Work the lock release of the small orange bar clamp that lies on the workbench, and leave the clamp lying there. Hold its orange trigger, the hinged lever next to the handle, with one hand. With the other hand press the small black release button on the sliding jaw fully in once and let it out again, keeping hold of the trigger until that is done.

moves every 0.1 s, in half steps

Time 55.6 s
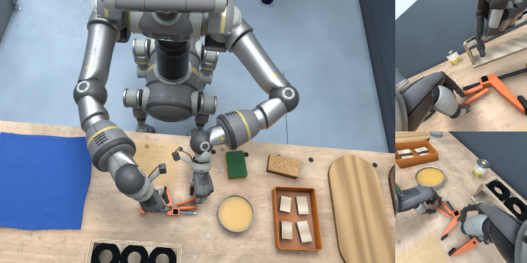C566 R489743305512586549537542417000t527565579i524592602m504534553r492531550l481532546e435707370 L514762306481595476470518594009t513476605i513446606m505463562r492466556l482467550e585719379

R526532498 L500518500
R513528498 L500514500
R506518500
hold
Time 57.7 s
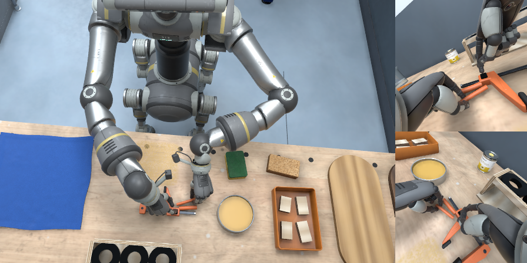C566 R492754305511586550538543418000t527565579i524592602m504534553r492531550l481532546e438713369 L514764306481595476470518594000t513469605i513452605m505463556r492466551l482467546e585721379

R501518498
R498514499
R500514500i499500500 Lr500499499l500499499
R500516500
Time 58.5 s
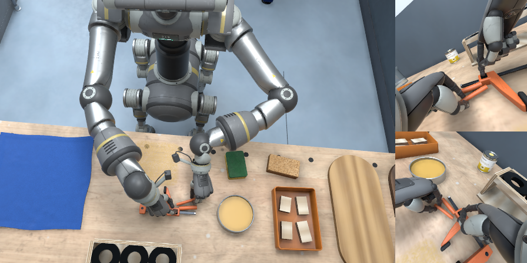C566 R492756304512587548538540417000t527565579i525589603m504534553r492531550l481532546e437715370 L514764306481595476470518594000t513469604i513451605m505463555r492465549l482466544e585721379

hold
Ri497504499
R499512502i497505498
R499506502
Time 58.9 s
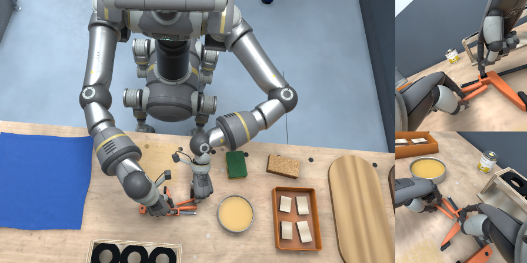C566 R492756304512587548538540417000t527565579i525589603m504534553r492531550l481532546e437715370 L514765306481595476470518594000t513469604i513451605m505463555r492465548l482466544e585721379

R499494502i496505498
R499478502i496507498
R499464502i497506498
R501458503i501501500
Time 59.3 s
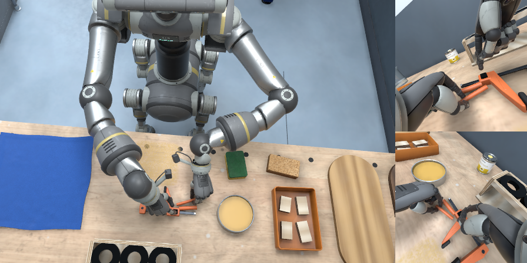C566 R492751304511586549538542418000t527565579i521596601m504534553r492531550l481532546e438713369 L514764306481595476470518594000t513469604i513451605m505463555r492465548l482466544e585721379

R501468503i502498501
R500486500i502497501
hold
Ri501499500
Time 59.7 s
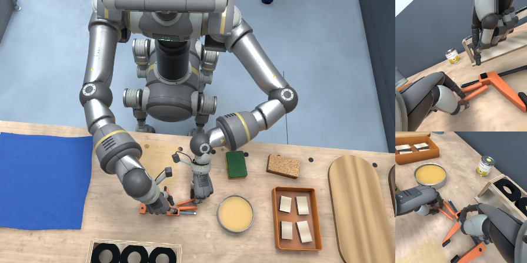C566 R492748305511586549538542418000t527565579i524593602m504534553r492531550l481532546e438710369 L514764306481595476470518594000t513469604i513451605m505463555r492465548l482466544e585721379

Ri501499500 Lt500493498
R497492501 Lt500496499i501504499
R494480500 L499502502t501500500i500499500
R487466502 Lt500501500
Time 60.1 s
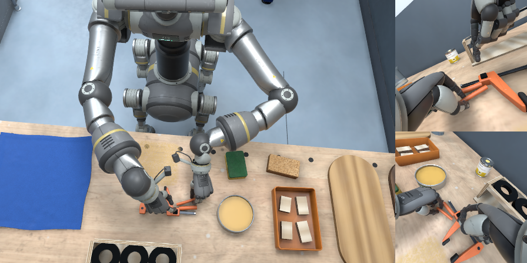C566 R491745305511586549538542418000t527565579i524592602m504534553r492531550l481532546e438709369 L514764306481595476470518594001t513470605i513450606m505463555r492465548l482466544e585721379

R480454504 L499500502
R472446507 L500492500t500501500i500499500e500488500
R471444511 L502482501t500502500
R466446513 L503466503t500502500i499497500
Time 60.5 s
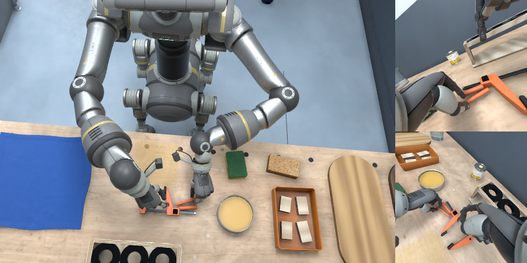C566 R485733307511586549538542418000t527565579i524592602m504534553r492531550l481532546e433703370 L514761306481595476470518594003t513472605i513449606m505463555r492465548l482466544e585719379

R462452517 L504450506t500502500i499498500m500500502r500500502l500500501
R458452517 L513432506m500500504r500502503l501502502
R457454521 L521420514t500501500r500501505l500501504e521460512
R459458520 L530418523m500499503e529458519
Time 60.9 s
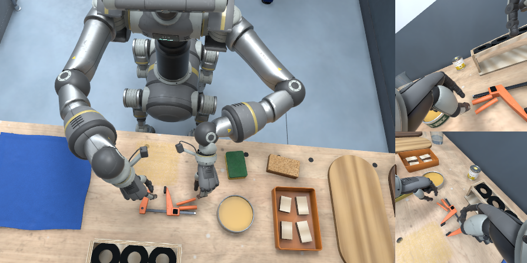C566 R476723310511586549538542418000t527565579i524592602m504534553r492531550l481532546e424699372 L518746309481595475470518594005t513473605i513447606m505463558r492466552l482467547e588713381

R462468517 L537422528m500499503r500500503l500500503e535464527
R470478513 L543434530m500500502e538472532
R479482512 L544444530m500500502r500500502e537476534
R489490507 L539458528l500500501
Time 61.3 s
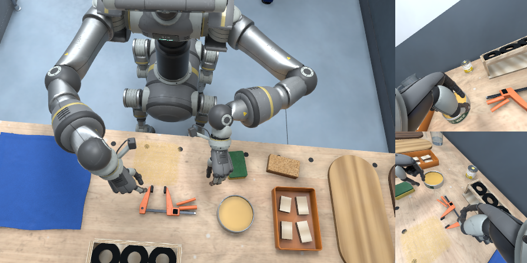C566 R470718313511586549538542418000t527565579i524592602m504534553r492531550l481532546e418698373 L526732316481595475470518594006t513473605i513447606m505463561r492466555l482467549e596706387

L531472521m500500501
L519484513
R500500500 L509494505m500501501
hold
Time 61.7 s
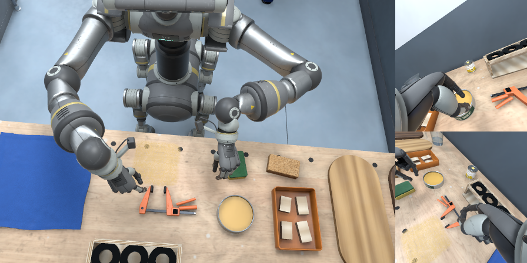C566 R470718313511586549538542418000t527565579i524592602m504534553r492531550l481532546e417697373 L530729318481595476470518594006t513473605i513447606m505463562r492466555l482467550e599705391

hold
hold
hold
hold
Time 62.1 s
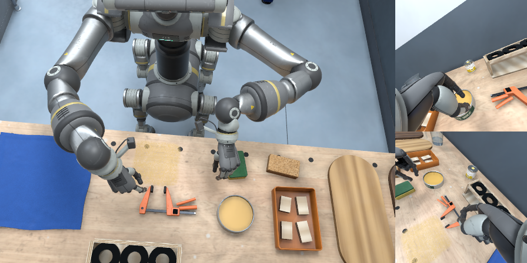C566 R470718313511586549538542418000t527565579i524592602m504534553r492531550l481532546e417697373 L530729318481595476470518594005t513473605i513447606m505464562r492466555l482467550e599705391

hold
hold
hold
hold
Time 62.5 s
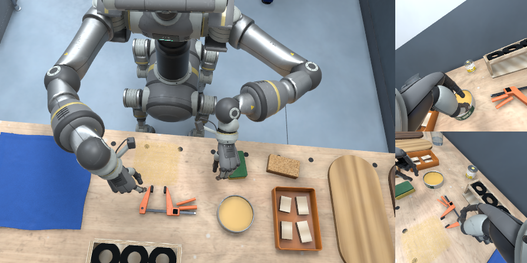C566 R470718313511586549538542418000t527565579i524592602m504534553r492531550l481532546e417697373 L530729318481595476470518594005t513473605i513447606m505464562r492466555l482467550e599705391

done
